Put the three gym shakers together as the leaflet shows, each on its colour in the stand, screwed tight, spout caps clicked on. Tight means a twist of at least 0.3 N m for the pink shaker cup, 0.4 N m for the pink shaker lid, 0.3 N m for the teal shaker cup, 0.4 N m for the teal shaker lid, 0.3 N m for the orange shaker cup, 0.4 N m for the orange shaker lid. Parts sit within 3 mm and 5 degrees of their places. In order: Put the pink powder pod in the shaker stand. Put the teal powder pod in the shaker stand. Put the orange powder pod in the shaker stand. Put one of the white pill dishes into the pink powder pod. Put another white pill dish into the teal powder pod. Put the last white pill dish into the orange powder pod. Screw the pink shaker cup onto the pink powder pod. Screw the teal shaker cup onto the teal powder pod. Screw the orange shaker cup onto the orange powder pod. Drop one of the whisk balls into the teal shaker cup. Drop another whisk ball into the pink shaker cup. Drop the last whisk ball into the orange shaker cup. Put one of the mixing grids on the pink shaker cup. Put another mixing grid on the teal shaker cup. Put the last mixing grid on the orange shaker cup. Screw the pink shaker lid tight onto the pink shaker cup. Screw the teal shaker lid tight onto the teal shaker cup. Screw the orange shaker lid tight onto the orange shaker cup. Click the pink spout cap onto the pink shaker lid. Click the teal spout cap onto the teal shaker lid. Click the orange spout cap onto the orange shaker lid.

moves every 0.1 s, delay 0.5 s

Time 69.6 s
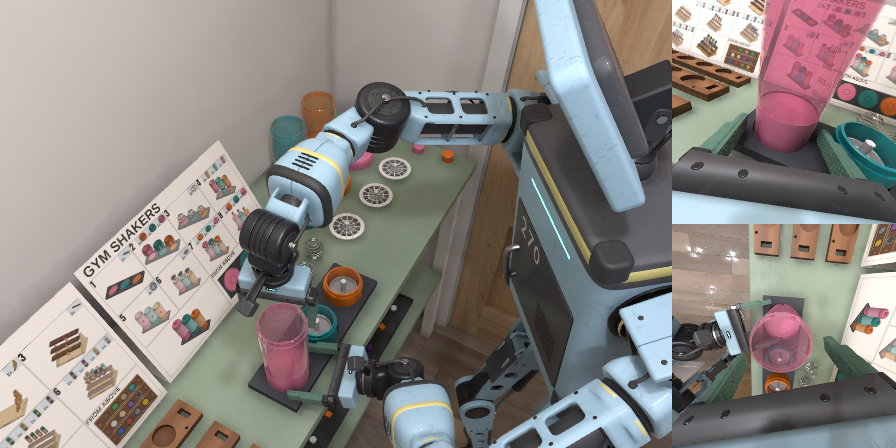C548 R477726402500600500402500518106e521667465 L484770398406522524524500597096e548718321

R498506564501456499500 L517498516500516501500
R498510564501456500500 L513500519500518501500
R498511563500456500500 L510500521500518500500
R498512564500456500500 L508501519500516500500
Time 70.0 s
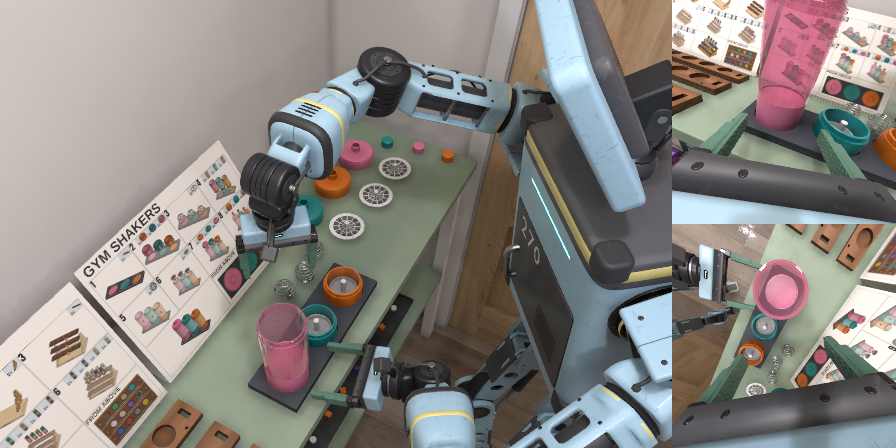C548 R477716423499600500404499471106e521660482 L496767398407523529530500595096e551718315

R498512563500457500500 L506500516500514500500e495491501
R499512563500457500500 L505500513500512500500
R499511562501456500500e522507532 L504500510500509500500
R498511561501457500500e521506528
